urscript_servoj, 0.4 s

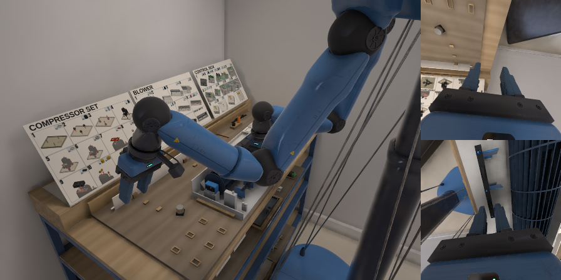R joints -51 9 102 0 -110 142, 337 105 105, 2 2 -100, 100 -1 2, 22. L joints 51 27 104 13 -113 -45, 446 597 263, 34 10 -94, -1 99 10, 45. Torso joints 755. Base. Camera -1 909 666, 50 -73 -46, -83 -56 -2
servoj([-0.8953, 0.1622, 1.7819, -0.0013, -1.9149, 2.4761]) # right
rq_move(196) # right
servoj([0.8916, 0.4696, 1.8149, 0.2202, -1.9732, -0.7803]) # left
rq_move(133) # left
set_torso([0.755])
set_base([0.000, 0.000, 0.0000])

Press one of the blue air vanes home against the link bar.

servoj([-0.7462, 0.1094, 1.9974, 0.0038, -1.9444, 2.3451]) # right
servoj([0.8911, 0.4697, 1.8129, 0.2197, -1.9717, -0.7805]) # left
set_base([0.000, 0.000, -0.0002])
